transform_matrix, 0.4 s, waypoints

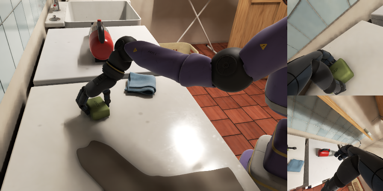R 486 37 479, 0 0 -100, 100 0 0, 83, tips 17 -11 104, 26 92 107, 7 92 107. L 604 390 20, 1 -1 -100, -48 -88 0, 48, tips 17 -6 106, 26 -70 106, 7 -70 106. Camera 192 811 452, 42 -72 -56, -85 -52 4
right matrix: 0.000 1.000 -0.002 0.486 1.000 0.000 -0.002 0.037 -0.002 -0.002 -1.000 0.479; gripper: 0.083; thumb: 0.017 -0.011 0.104; index: 0.026 0.092 0.107; middle: 0.007 0.092 0.107
left matrix: 0.880 -0.476 0.006 0.604 -0.475 -0.880 -0.008 0.390 0.009 0.004 -1.000 0.020; gripper: 0.048; thumb: 0.017 -0.006 0.106; index: 0.026 -0.070 0.106; middle: 0.007 -0.070 0.106

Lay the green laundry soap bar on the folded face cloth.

right matrix: 0.000 1.000 -0.001 0.486 1.000 0.000 -0.001 0.037 -0.001 -0.001 -1.000 0.479
left matrix: 0.854 -0.521 -0.001 0.601 -0.521 -0.854 -0.002 0.372 0.000 0.003 -1.000 0.055; gripper: 0.033; thumb: 0.019 -0.040 0.100; index: 0.026 -0.047 0.100; middle: 0.007 -0.057 0.104
